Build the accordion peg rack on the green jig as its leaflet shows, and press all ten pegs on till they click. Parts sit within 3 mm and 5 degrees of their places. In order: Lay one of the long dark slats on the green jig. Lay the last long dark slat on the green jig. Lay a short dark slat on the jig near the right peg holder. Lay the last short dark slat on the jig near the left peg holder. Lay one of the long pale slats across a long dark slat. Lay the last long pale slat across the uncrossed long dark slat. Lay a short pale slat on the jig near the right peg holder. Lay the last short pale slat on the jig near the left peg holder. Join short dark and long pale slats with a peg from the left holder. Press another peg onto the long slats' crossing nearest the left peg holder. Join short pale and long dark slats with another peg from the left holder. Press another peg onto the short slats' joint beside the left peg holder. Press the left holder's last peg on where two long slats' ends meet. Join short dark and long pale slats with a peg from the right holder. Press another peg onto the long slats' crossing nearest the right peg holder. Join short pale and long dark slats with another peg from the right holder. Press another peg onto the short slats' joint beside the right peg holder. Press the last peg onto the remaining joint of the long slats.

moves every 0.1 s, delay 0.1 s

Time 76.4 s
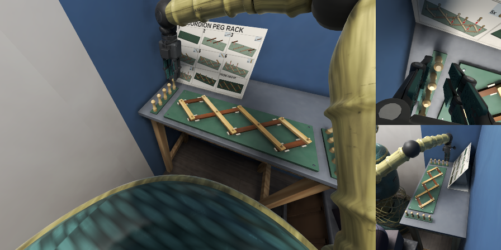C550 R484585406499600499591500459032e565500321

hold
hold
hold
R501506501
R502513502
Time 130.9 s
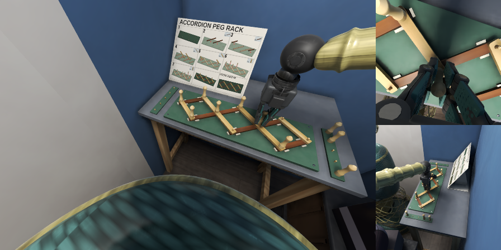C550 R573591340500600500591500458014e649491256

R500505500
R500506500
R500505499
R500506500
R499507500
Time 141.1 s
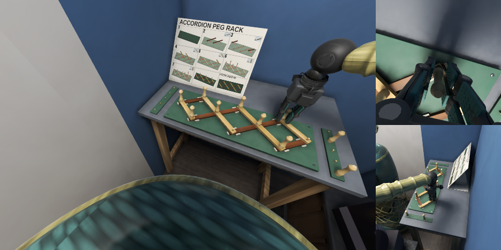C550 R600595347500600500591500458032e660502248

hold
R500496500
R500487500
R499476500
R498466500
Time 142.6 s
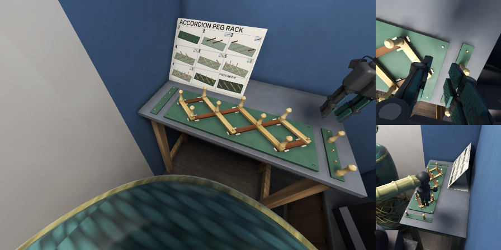C550 R627575329499600501591501458032e669507216

R532516482
R523521488
R513520493
R506517497
R502512500
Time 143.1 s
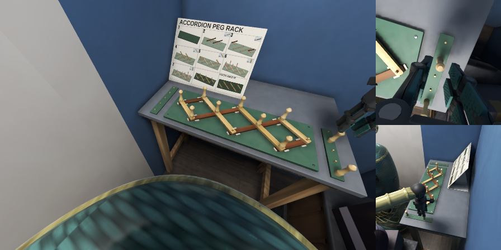C550 R638585323499600500591501458032e673515208

hold
R499501500
hold
hold
R500505501
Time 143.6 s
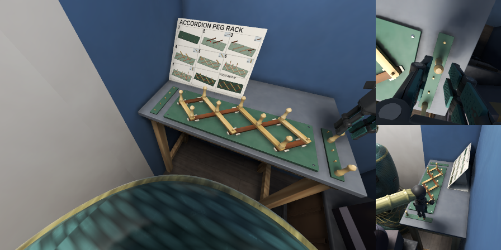C550 R638586323500600500591500458032e673516209

R500511502
R500518502e503508504
R500522501e504510504
R500522500
R499517500
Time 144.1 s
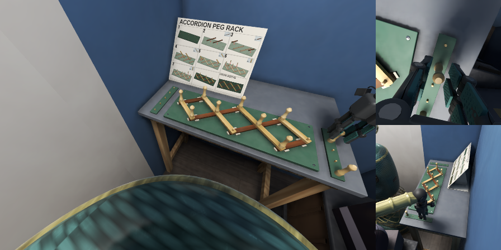C550 R638596324500600500591500458032e674519210

R499513500
R499509500
R499505500
hold
hold
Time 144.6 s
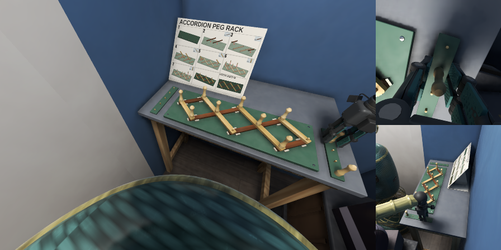C550 R638600324500600500591500458032e675520211

R500499500500500500468
hold
hold
hold
hold
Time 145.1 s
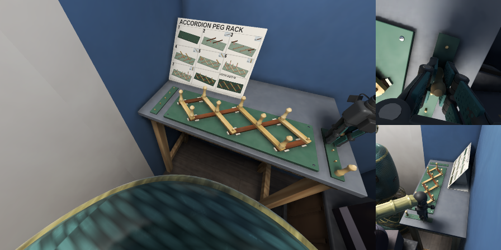C550 R638600324500600500591500458014e675520211

hold
R499492500
R498482500
R493471500
R486467499
R474472498
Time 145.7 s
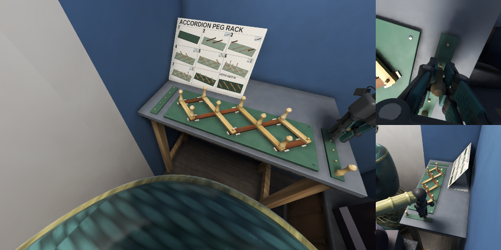C550 R636589323500600500591500458014e673516210

R463482498
R459493498
R461501498e495491514
R468507497
R476511498
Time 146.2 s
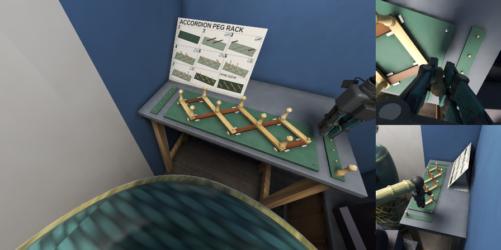C550 R616585322500600500591500459014e670509216

R486512498
R493511498
R498506499
hold
hold
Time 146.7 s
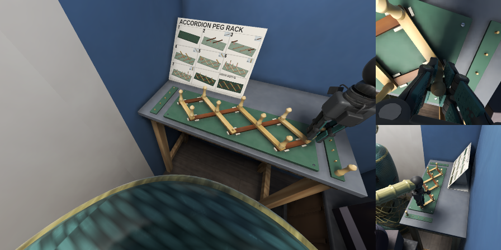C550 R613590321500600500591500458014e670509218

R499500500
R499501501
R499502502
R499504502
R499506501
R499506500
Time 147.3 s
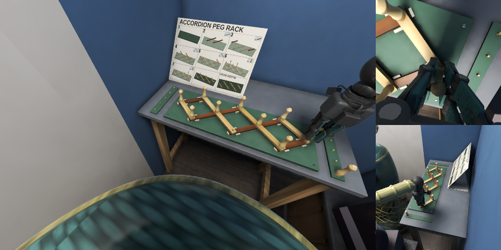C550 R612591322500600500591500458014e670509219

R499506500
R499508500
R500508501
R499509501
R499510501
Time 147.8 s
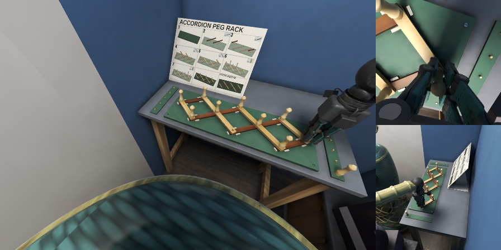C550 R612594322500600500591500458014e670510220

hold
R499504501
R499502501
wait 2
R500500500
hold
